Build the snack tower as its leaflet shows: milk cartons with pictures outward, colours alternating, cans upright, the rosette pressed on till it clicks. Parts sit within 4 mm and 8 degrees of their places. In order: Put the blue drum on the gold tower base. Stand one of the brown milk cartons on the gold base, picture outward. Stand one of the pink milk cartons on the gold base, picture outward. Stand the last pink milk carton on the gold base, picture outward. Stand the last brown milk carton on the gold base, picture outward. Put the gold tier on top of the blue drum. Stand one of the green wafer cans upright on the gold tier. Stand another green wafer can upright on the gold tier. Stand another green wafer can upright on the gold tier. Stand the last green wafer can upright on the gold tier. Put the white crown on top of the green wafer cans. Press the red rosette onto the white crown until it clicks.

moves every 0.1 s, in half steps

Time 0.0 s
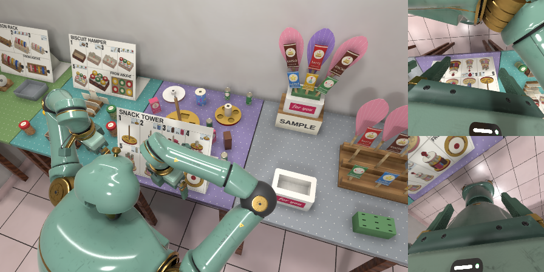C553 R463703348502600495579495439110e527664321 L405687371501600500419501559110e360667416

R499500498 L499500498
R499494498 L499496498
R497484497e495478487 L499484496e493484492
R497472497502500499500e492460479 L496472495502500499500e486470486
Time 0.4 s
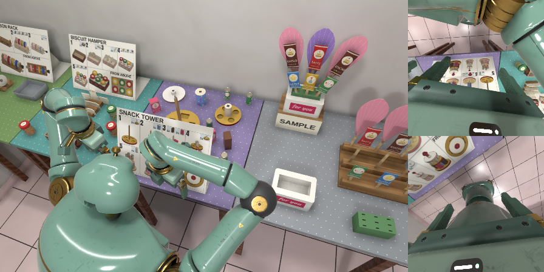C553 R463701348502600495579495439110e527662320 L405685371501600500419501559110e360665416

R498460494e491450476 L496460495e483460483
R499452496e488444473 L497452497e482454481
R499450498e488446475 L499450498e481452479
R499456498e488452479 L499456498e483456483
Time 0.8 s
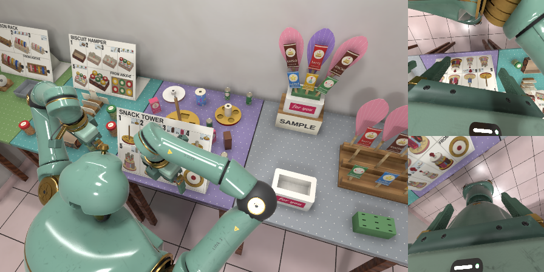C553 R462690347503600496579495439110e524651314 L404675370501600501419501559110e356655411

R499460498e490454480 L499460498e484458485
R500456500e488452481 L500458500e483456483
R500458500e489454483 L500460500e485458484
R499462498e490456485 L499460498e488458485
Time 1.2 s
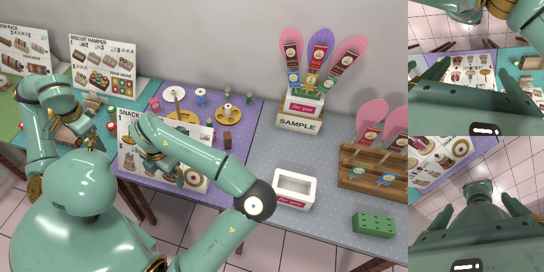C553 R462682347503600496579495439110e522640310 L404667370502600501419501559110e352646408

R500462500e490456485 L500460500e488458485
R500460500e490456485 L500460500e488458485
R500462500e491458486 L499462498e488458485
R500460500e491456486 L500460500e488456485
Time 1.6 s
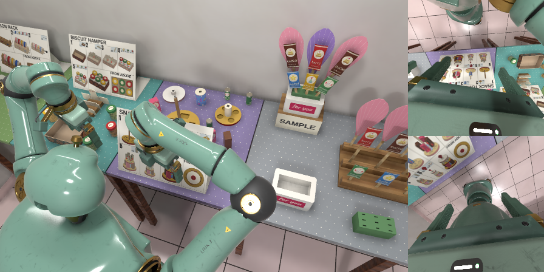C553 R462672347503600496579495439110e520631307 L404657370501600501419501559110e350636405

R500458500e491454486 L500458500e488456485
R500458500e491456486 L500458500e489456487
R500462500e491456486 L503462501e489458487
R503470501e494462489 L503470503e490462491
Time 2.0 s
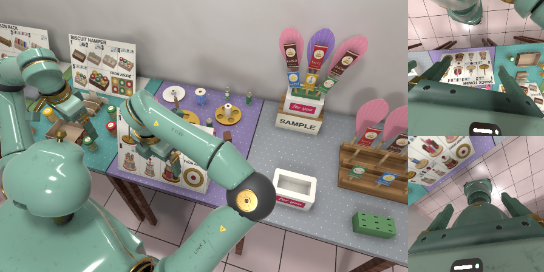C553 R462664348503600496579495439110e518621304 L404649370501600501419501559110e347626401

R503482501500500500500e495474493 L501480502500500500500e492474495
R501494502 Le495490498
hold
R500498500500500500500 L501498502
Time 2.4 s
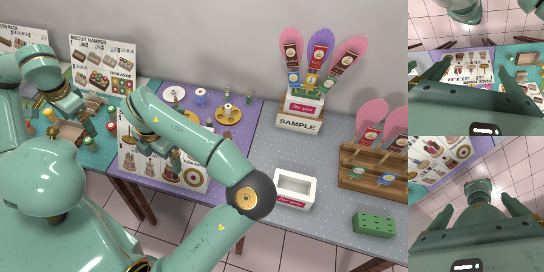C553 R463663348502600496579495439110e517617303 L405647371501600501419501559110e346623401

hold
hold
hold
R500498500 B502500500
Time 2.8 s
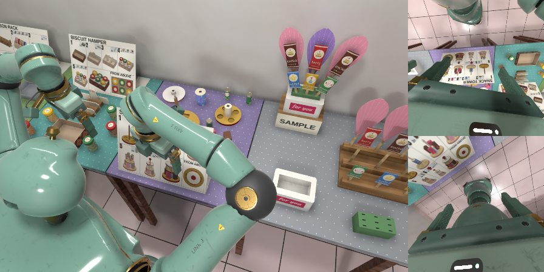C553 R463662348502600496579495439110e517617303 L405647371501600501419501559110e346623401

B505500499
B508501498
B511501497
B513501497
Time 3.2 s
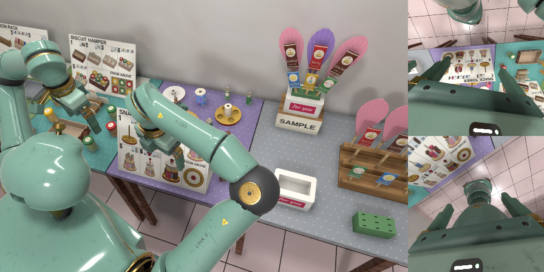C553 R465662351502600496579495438110e519617305 L407647374501600501420501559110e349623404

B516502497
B519502496
B521502495
B523502495
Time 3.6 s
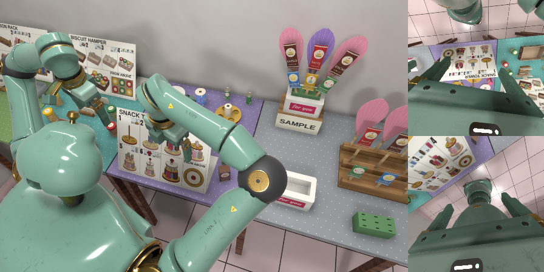C553 R471662358502600496578495437110e523617311 L413647382501600501420501561110e354623412

B525502494
B526502494
B527502494
B527503494
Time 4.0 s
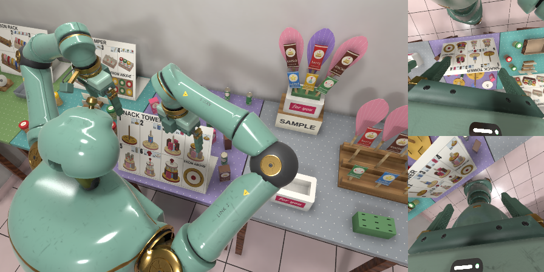C553 R477662366502600496577495436110e530617318 L420647391501600501421501562110e363623422

B527503494
B528502494
B527502494
B526502494
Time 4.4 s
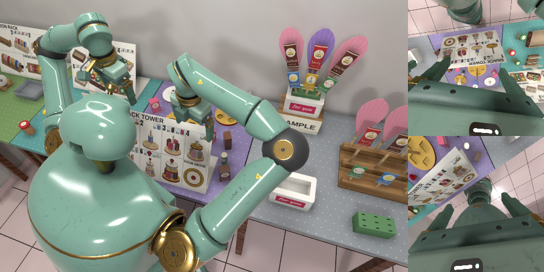C553 R486662376502600495575495434110e537617326 L429647402501600501423501563110e372623434

B524502494
B523502495
B521502496
B519502496
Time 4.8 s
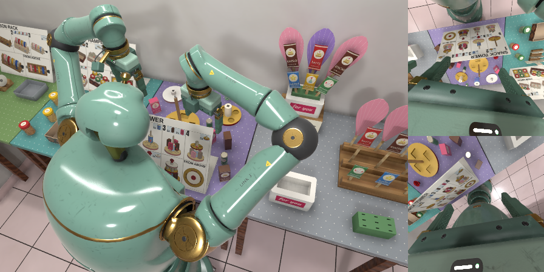C553 R493662383502600495574495433110e543617333 L436647410501600501424501565110e379623443

B517502496
B514501497
B511501497
B508501498
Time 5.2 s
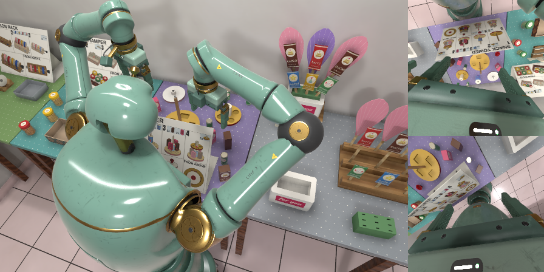C553 R496662387502600495574495433110e546617337 L440647415501600501424501565110e384623449

B504500499
hold
hold
hold
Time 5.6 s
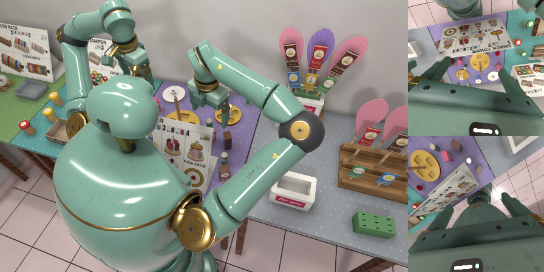C553 R497662387502600495574495432110e547617338 L441647415502600501424501565110e385623450

hold
hold
hold
hold
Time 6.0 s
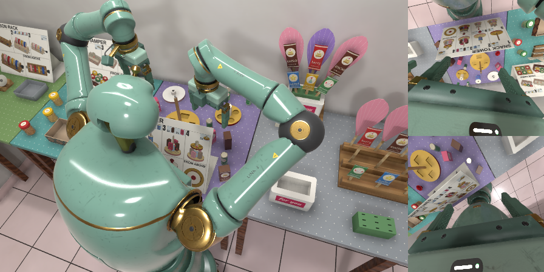C553 R497662387502600495574495432110e547617338 L441647415502600501424501565110e385623450

L503498501500498500500
L514498507495492498500
L533496518488482494500
L554494534480468492500e513512509
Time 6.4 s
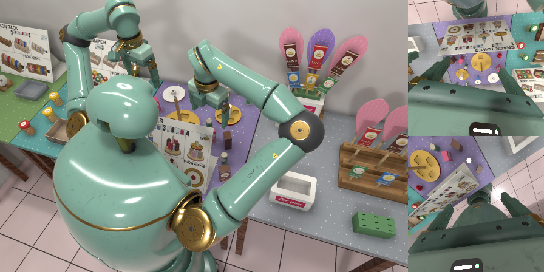C553 R497662387502600495574495432110e547617338 L444646417504600496420505560110e387624450

L574498553472454489500e517518512
L588504573470442488500e522528518
L596516596466430489500e527534520
L598532617465418492500e527538520
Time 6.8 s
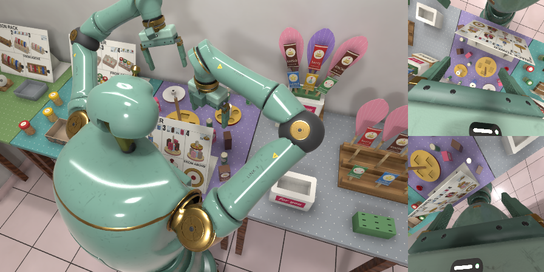C553 R497662387502600495574495432110e547617338 L466648436519595475403522509110e392629454

L593552640464410495500e530544521
L580572655466406498500e526544518
L560588660470406501500e521548517
L538598659475408503500e518548516
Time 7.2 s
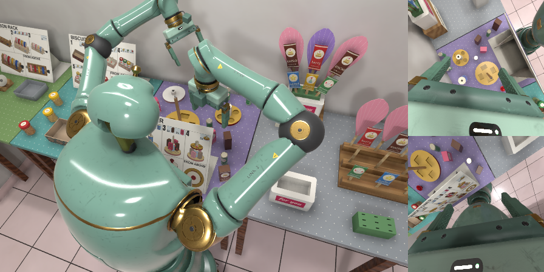C553 R497662388502600495574495432110e547617338 L483665471538588471422514439110e398639458

L516598645481416507500e517544512
L500592626486426507500e513538509
L490578600489440505500e505532506
L486558573495456504500
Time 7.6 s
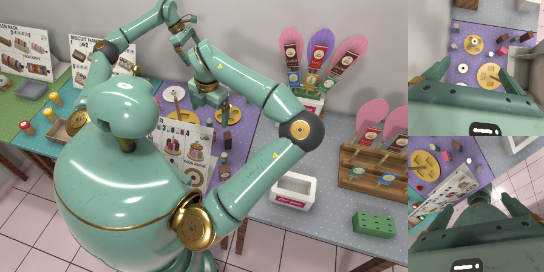C553 R497662388502600495574495432110e547617338 L482684497545588482461501408110e402647460

L487534544499474503500
L495512518
L499502503
hold
